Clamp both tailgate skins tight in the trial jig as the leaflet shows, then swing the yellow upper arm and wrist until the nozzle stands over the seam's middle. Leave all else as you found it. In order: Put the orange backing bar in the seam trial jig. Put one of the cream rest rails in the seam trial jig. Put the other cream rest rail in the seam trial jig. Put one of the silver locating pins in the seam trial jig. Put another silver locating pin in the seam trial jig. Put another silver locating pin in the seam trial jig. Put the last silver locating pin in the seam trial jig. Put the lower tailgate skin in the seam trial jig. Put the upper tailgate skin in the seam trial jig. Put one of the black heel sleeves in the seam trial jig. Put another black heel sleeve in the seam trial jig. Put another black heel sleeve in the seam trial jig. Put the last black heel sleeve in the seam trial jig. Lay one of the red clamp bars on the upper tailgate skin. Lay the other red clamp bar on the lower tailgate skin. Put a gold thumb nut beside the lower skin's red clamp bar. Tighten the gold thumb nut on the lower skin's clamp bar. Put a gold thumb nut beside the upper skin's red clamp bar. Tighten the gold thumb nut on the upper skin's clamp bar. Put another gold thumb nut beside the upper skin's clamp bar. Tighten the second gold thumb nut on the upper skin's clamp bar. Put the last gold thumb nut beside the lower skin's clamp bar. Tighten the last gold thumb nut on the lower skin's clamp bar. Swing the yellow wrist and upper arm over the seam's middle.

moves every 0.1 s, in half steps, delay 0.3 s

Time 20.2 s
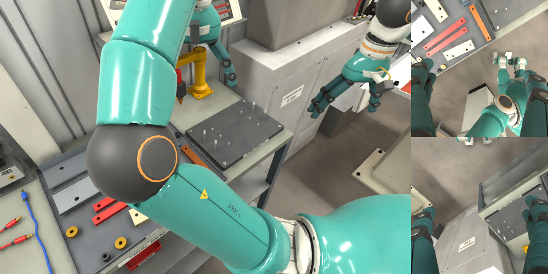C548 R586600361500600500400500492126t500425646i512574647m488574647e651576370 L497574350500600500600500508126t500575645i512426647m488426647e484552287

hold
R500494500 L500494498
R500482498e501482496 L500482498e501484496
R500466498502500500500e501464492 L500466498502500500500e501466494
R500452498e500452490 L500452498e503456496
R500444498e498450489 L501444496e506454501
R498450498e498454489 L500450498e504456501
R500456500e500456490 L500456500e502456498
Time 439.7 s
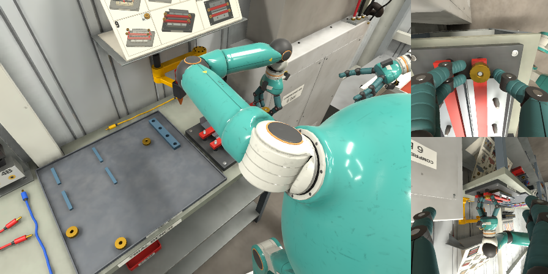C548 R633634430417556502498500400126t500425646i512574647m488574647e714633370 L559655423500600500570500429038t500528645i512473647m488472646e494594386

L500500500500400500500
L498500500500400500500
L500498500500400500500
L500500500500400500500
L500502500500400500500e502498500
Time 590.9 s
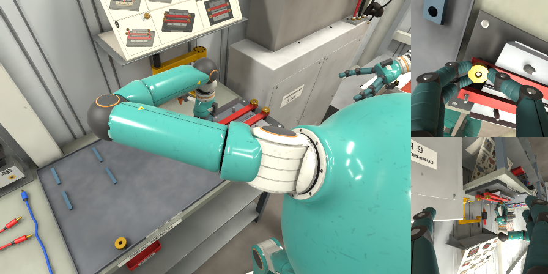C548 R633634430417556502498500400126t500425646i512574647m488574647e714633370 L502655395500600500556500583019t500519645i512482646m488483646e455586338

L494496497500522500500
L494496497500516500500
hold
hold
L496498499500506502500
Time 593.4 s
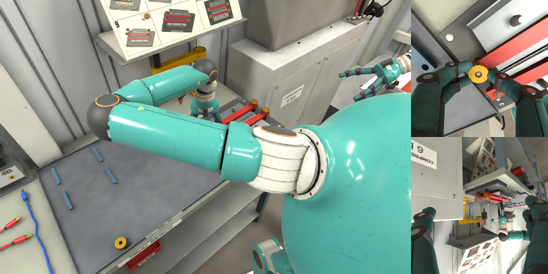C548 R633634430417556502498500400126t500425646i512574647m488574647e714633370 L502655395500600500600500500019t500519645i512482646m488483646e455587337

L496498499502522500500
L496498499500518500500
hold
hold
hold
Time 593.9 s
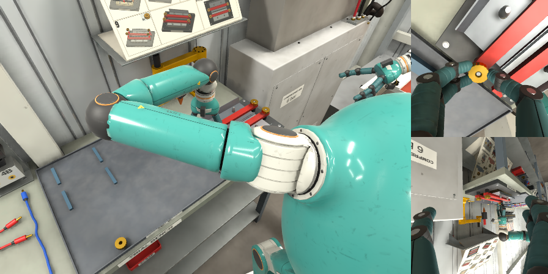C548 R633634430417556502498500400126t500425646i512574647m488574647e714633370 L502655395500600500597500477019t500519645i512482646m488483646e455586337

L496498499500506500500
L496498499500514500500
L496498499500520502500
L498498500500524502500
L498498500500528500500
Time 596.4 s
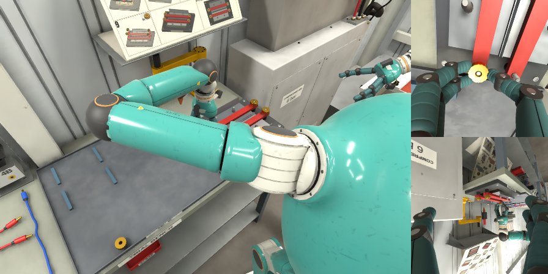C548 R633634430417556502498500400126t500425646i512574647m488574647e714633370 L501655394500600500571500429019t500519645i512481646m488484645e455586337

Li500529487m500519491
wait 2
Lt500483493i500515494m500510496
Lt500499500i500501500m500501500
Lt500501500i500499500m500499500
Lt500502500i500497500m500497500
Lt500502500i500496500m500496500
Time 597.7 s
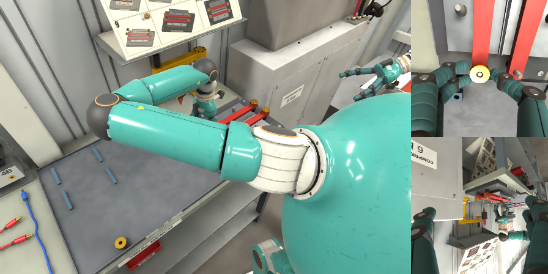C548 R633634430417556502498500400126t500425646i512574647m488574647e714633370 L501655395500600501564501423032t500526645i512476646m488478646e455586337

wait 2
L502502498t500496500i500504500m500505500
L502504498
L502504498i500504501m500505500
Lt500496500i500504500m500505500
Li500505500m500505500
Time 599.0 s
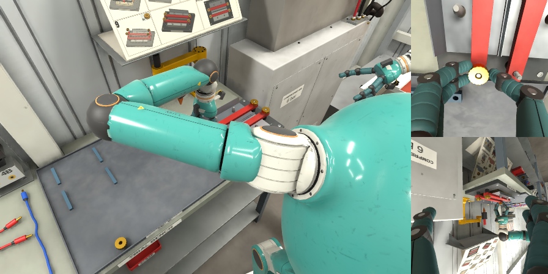C548 R633634430417556502498500400126t500425646i512574647m488574647e714633370 L502655395500600501564501423020t500520645i512483646m488481646e455586337

Lt500477489i500518493m500520492
Lt500474488i500520492m500523491
Lt500471485i500523490m500525489
Lt500468483i500525489m500528488
Lm500527488
hold
L500498500500504500500
L498498500500510500500
L498498500500516500500
L498498500500518500500
L498498500500520500500
L498498500500520498500
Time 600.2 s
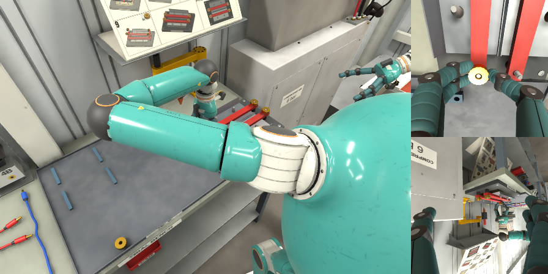C548 R633634430417556502498500400126t500425646i512574647m488574647e714633370 L501655395500600501558501419019t500519645i512483646m488482646e455586337

L500498500500516500500
L500498502500512500500
L500498502500508500500i500523489
hold
hold
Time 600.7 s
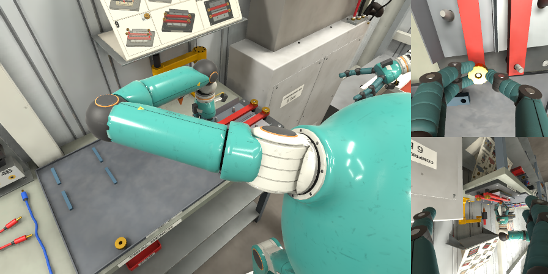C548 R633634430417556502498500400126t500425646i512574647m488574647e714633370 L501655395500600501547501412012t500516644i512486645m488487645e455586337

L500498500500504500500
L500498500500508500500
L500498500500512500500
L500498500500514500500
L502498500500512500500
L502498500500510500500
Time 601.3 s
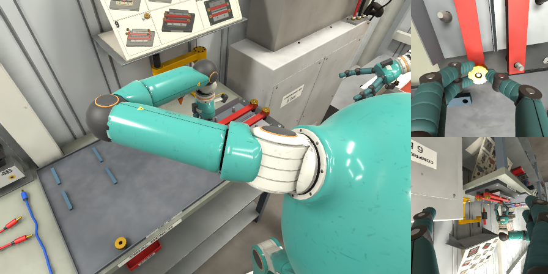C548 R633634430417556502498500400126t500425646i512574647m488574647e714633370 L501655395500600501543501410012t500516644i512486645m488487645e455586337

Le500492502
hold
hold
hold
Lt500478489i500519492m500516493
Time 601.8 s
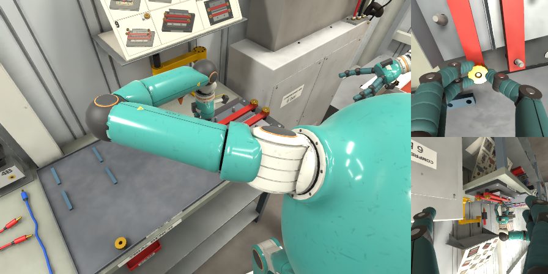C548 R633635430417556501498500400126t500425646i512574647m488574647e714634370 L501655395500600501537501407012t500516644i512486646m488487645e455586337

Lt500492497i500507498m500506498
Lt500501500i500499500m500499500
Lt500502500i500498500m500498500
Lt500503500i500497500m500497500
Lt500503500i500497500m500496500
Lt500508500i500491500m500490500
Lt500508501i500492500m500489500
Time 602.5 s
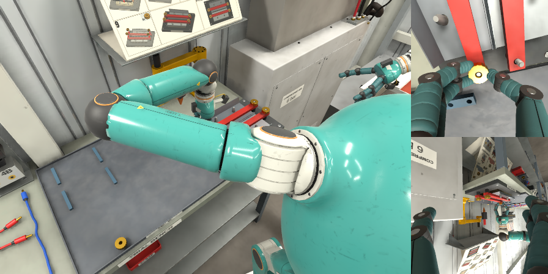C548 R633634430417556502498500400126t500425646i512574647m488574647e714633370 L501655395500600501536501407019t500519644i512483646m488484646e455585337

Lt500505501
Lt500502501m500496500
Lm500500501
hold
hold
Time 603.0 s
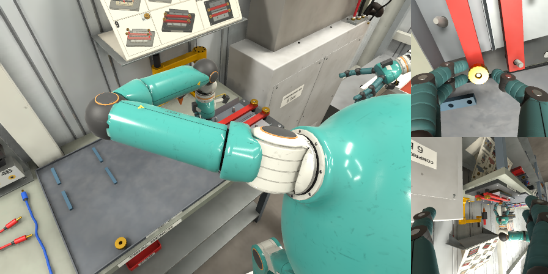C548 R633634430417556502498500400126t500425646i512574647m488574647e714634370 L501655395500600501536501407036t500527645i512474646m488473647e455585337

L500498500
L498494500
L498490500
L498488500
L496484497500498500500
L491482494498496500500
L484486489498492500500
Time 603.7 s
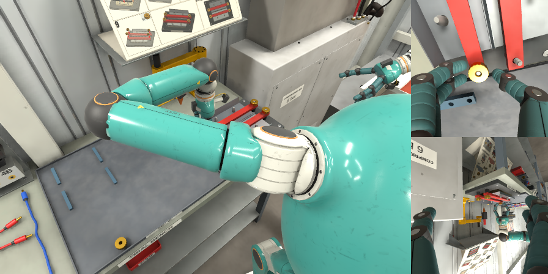C548 R633634430417556502498500400126t500425646i512574647m488574647e714634370 L501654394500600501536501407036t500527645i512474646m488474647e455585337

L476490486500486500500
L473494479500482498500
L472496475500482498500
L472496477500482500500
L477496480498486500500
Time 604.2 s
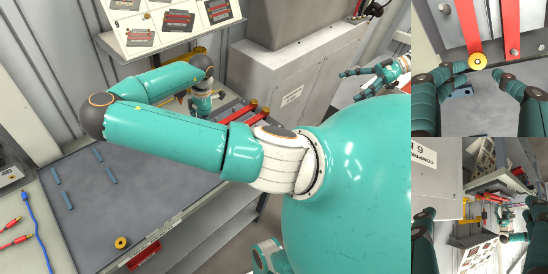C548 R633634430417556502498500400126t500425646i512574647m488574647e714634370 L497650392500600500543500410036t500527645i512474646m488474647e453581331

L484500487498490500500
L489500494500494500500
L494500497500496500500
hold
hold
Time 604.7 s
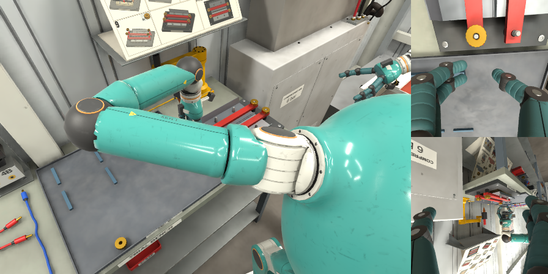C548 R633634430417556502498500400126t500425646i512574647m488574647e714634370 L491649386501600500555499417036t500527645i512474646m488474647e453578323

hold
L494500497500498500500
L488498490500494500500
L479500480500486500500
L471502471500480500500
L463504465500474500500
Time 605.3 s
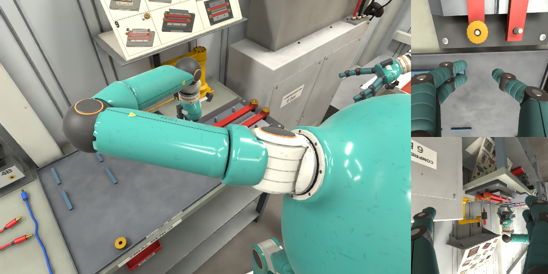C548 R633634430417556502498500400126t500425646i512574647m488574647e714634370 L490649386501600500557499418036t500527645i512474646m488474647e453577321

L458504462500470500500
L457506458500470500500
L455506458500470502500
L457506458500470502500
L458502460500470500500
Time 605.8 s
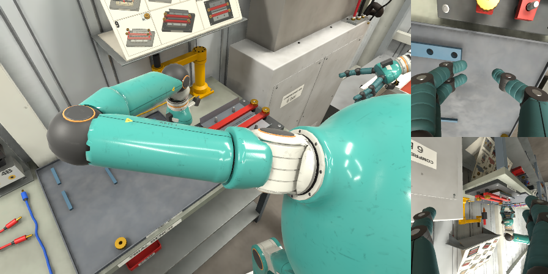C548 R633634430417556502498500400126t500425646i512574647m488574647e714634370 L479650375501600500576499435036t500527645i512474646m488474647e454570308

L456500462500468500500
L454502462500470500500
L456504460500470500500
L461506457500472502500
L468508452500472502500
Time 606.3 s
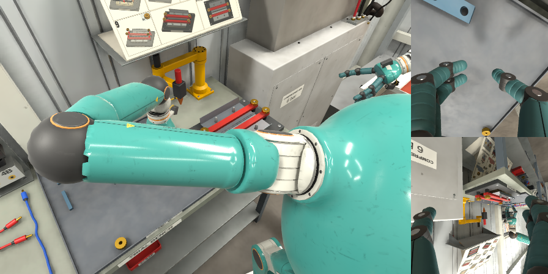C548 R633634430417556502498500400126t500425646i512574647m488574647e714634370 L469651365500600500590500457036t500527645i512474646m488474647e459562297

L472510449500472500500
L477508447500474500500e520478467
L477506445500474500500
L479506448500474500500
L481510446498474500500
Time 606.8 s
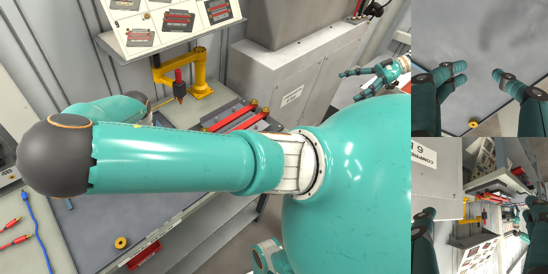C548 R633634430417556502498500400126t500425646i512574647m488574647e714633370 L460653352500600500598500482036t500527645i512474646m488474647e465555288

L481510446500474500500
L481508444500474502500
L482506442500474502500
L484506440500474500500
L484508442500474500500
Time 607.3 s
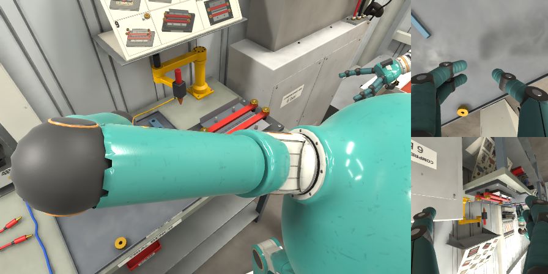C548 R633634430417556502498500400126t500425646i512574647m488574647e714633370 L454655337500600500600500507036t500527645i512474646m488474647e471549281

L483508444500474500500e518492481
L481508446500476500500e516494480
L483510448500478502500e515494486
L488512453498482502500
L493510460498486500500
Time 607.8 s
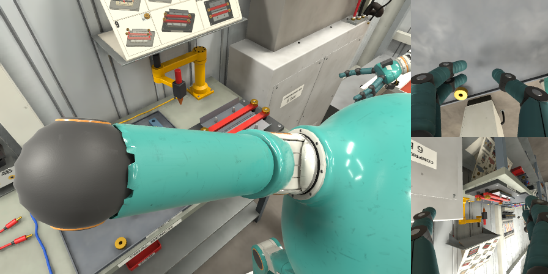C548 R633634430417556502498500400126t500425646i512574647m488574647e714633370 L450657321500600500595500532036t500527645i512474646m488474647e477545276

L494508464500490500500
L496508467500492500500
L495508469500494500500
L497508473500496500500
L499506480500496500500
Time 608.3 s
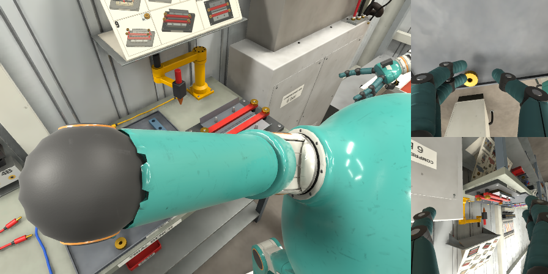C548 R633634430417556502498500400126t500425646i512574647m488574647e714633370 L447660309499600499589501545036t500527645i512474646m488474647e479544274

L500506486
L499506492
L499504496
L501504496
hold
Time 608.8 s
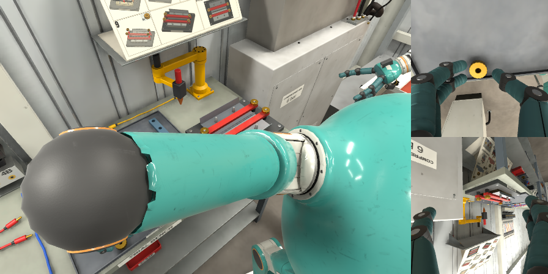C548 R633634430417556502498500400126t500425646i512574647m488574647e714633370 L447662304499600500588501548036t500527645i512474646m488474647e480544273

hold
hold
L500504500
L500506500
L502508502
L502508502
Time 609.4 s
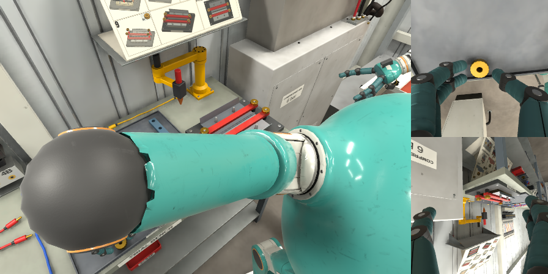C548 R633634430417556502498500400126t500425646i512574647m488574647e714633370 L447663303499600499588501548036t500527645i512474646m488474647e480544273

L502506502
L500504502
L500504500
L500504500
L500506500
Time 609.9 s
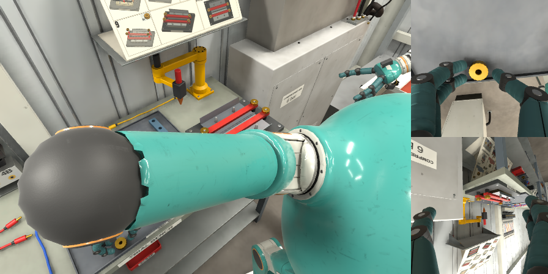C548 R633634430417556502498500400126t500425646i512574647m488574647e714633370 L447665304499600499588501548036t500527645i512474646m488474647e478545274

L500506500
L500504500
L500502500
L500502500
hold
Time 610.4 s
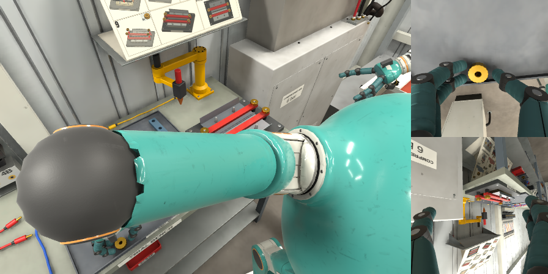C548 R633634430417556502498500400126t500425646i512574647m488574647e714633370 L447666304499600499588501548036t500527645i512474646m488474647e477546275

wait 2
Lt500495500i500504500m500506500
hold
Lt500495500i500504500
Lt500495500i500504500m500506499
Lt500495500i500504500m500506499
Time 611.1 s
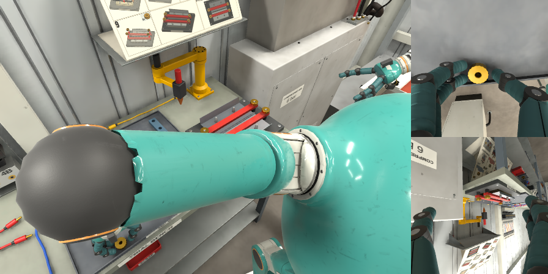C548 R633634430417556502498500400126t500425646i512574647m488574647e714633370 L447666304499600499588501548030t500524645i512476646m488477647e477546275

Lt500498500i500504500m500501500
Lt500501500i500504500
Lt500496499i500501500m500503499
Lt500490496i500505498m500508497
Lt500486495i500507497m500511496
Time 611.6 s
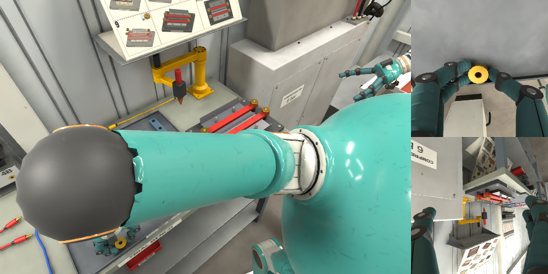C548 R633634430417556502498500400126t500425646i512574647m488574647e714633370 L447666304499600499588501548024t500521646i512480647m488480647e477546275

Lm500510497
Li500507498
Lt500489496
L498498500m500510497
L498496502
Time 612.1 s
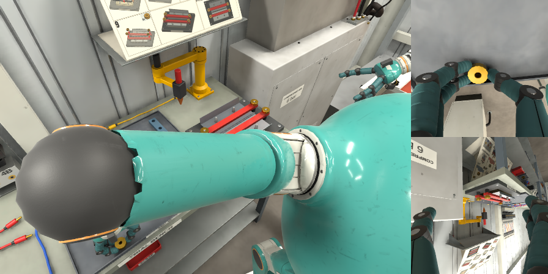C548 R633634430417556502498500400126t500425646i512574647m488574647e714633370 L447666304499600499588501548021t500519645i512481646m488480647e477546275

L500494502
L500492500
L500492498
L500490500
L502490502
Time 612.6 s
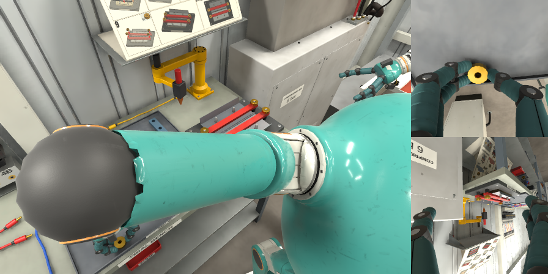C548 R633634430417556502498500400126t500425646i512574647m488574647e714633370 L447665304499600499588501548021t500519645i512481646m488480647e478545275

L501490504t500488495i500509497m500512496
L501488506t500486495i500510497m500513496
L500488510t500484494i500511496m500514495
L498488512500498500500t500485494
L497486516500494500500
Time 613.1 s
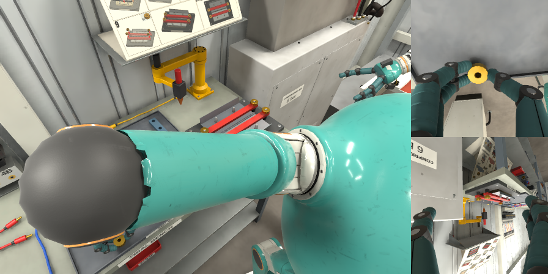C548 R633634430417556502498500400126t500425646i512574647m488574647e714633370 L447662305499600499588501548021t500519645i512481646m488480647e479544274

L498486522500490500500e500500498
L499488526500484500500
L501488531500478500500
L502488535500474500500
L501488539500472500500
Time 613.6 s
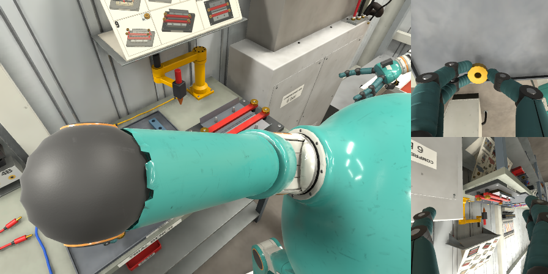C548 R633634430417556502498500400126t500425646i512574647m488574647e714633370 L447659310499600499584501554020t500519645i512481646m488481647e479544274

L503490539500470500500
L503490539502470500500
L503492541502472500500
L507492544500470498500
L511492544500466498500
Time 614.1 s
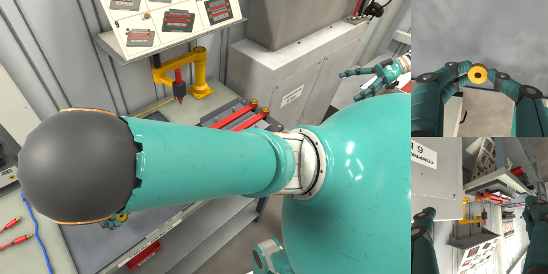C548 R633634430417556502498500400126t500425646i512574647m488574647e714633370 L447656320499600500566501575020t500519645i512481646m488481647e477543278

L515492543500466500500
L519494544500466500500
L518494546502464500500e485510514
L519494544500464500500e485512514
L519494544500464500500e485512516
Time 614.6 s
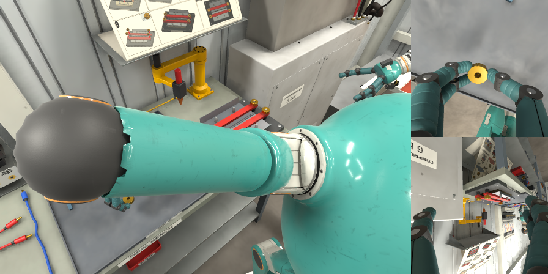C548 R633634430417556502498500400126t500425646i512574647m488574647e714633370 L450654332500600500540500591020t500519645i512481646m488481647e473544284

L521496544500464500500
L518494546500464500500
L521496544500464500500
L521496542500464500500
L521498542500462500500
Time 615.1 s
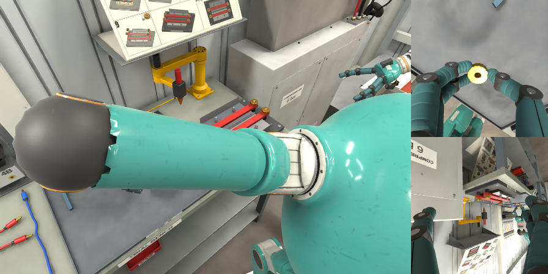C548 R633634430417556502498500400126t500425646i512574647m488574647e714633370 L456652346500600499504501600020t500519645i512482646m488481647e469548288

L519498542500464500500
L519498540502464500500
L522498534502464500500
L524498526500466500500
L526498525500468500500
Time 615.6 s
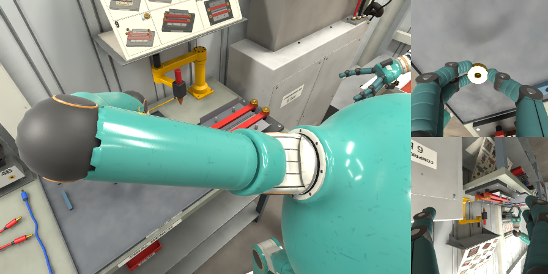C548 R633634430417556502498500400126t500425646i512574647m488574647e714633370 L461652356500600500473500596020t500519645i512482646m488481647e464553294

L528496523500466500500
L531494522500466500500
L531494520500468500500
L529494517500468500500
L529496519500466498500
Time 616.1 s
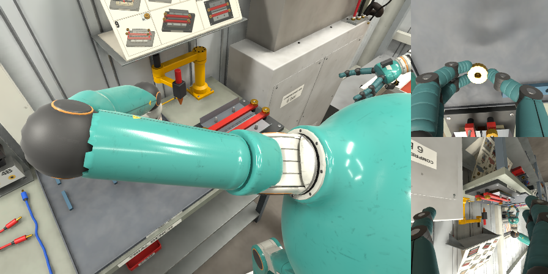C548 R633634430417556502498500400126t500425646i512574647m488574647e714633370 L468651363500600500444500583020t500519645i512482646m488481647e460558298

L527496521500466498500
L527496521500468500500
L528496523500468500500
L530498524500466500500
L533498522500466500500
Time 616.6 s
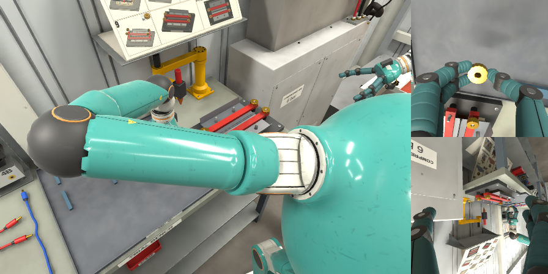C548 R633634430417556502498500400126t500425646i512574647m488574647e714633370 L476650369500600500421500562020t500519645i512482646m488481647e457564302

L533498522500468500500
L531496520500468500500
L529496519500466500500
L529494519500466500500
L529494517500468500500e496522532
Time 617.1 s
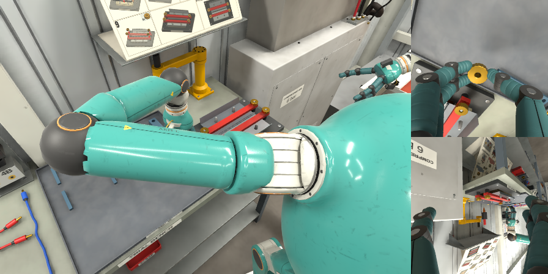C548 R633634430417556502498500400126t500425646i512574647m488574647e714633370 L484649375500600500406500534020t500519645i512482646m488481647e453573309

L532496514500470500500
L536498514500472500500
L541500511500474498500
L541502507500474498500
L541504507500474500500
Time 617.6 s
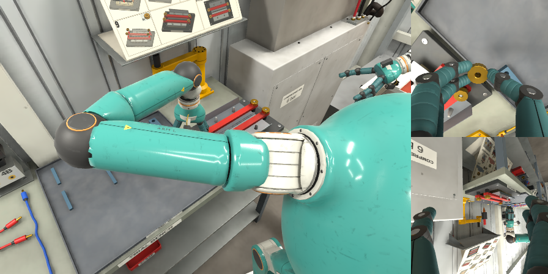C548 R633634430417556502498500400126t500425646i512574647m488574647e714633370 L493648380500600500400500505020t500519645i512482646m488481647e452581318

L541502507500476500500
L541502507500476500500
L535504506500478500500
L530504505500484500500
L522502504500490500500
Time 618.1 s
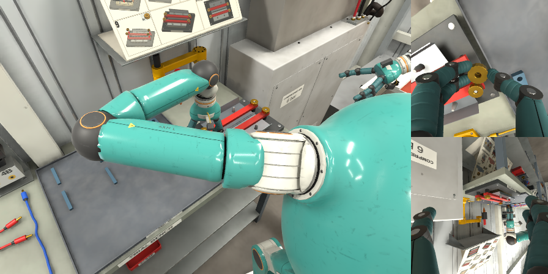C548 R633634430417556502498500400126t500425646i512574647m488574647e714633370 L505649382500600500402500479020t500519645i512482646m488481647e452588327

L514502502500494500500
L510502502
L508502501
L506502501
L504502501
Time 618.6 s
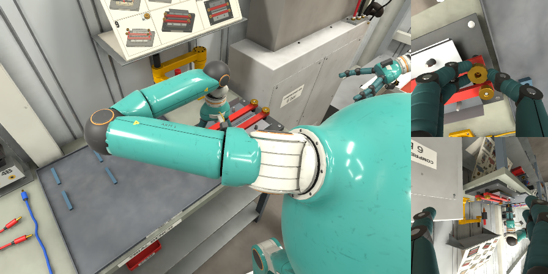C548 R633634430417556502498500400126t500425646i512574647m488574647e714633370 L510649383500600500404500472020t500519645i512482646m488481647e454592333

L504502501
hold
Lt500486495i500511496m500515495
hold
hold
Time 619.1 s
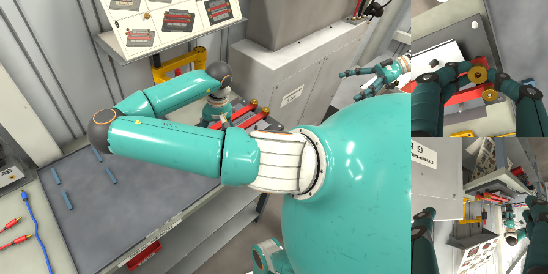C548 R633634430417556502498500400126t500425646i512574647m488574647e714633370 L511650383500600500404500472020t500519645i512482646m488481647e454593334

L498502500
L498502502
L498502502
L498502500
hold
